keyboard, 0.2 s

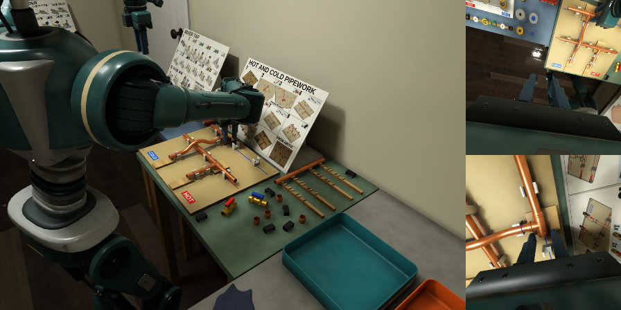R -8 640 1024, -3 100 4, 84 0 54, 30. L -296 320 1059, 0 100 0, 57 0 -82, 30. Base. Camera 683, 0 58 82, 100 -1 0

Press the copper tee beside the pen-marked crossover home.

R> a1 r9 w1
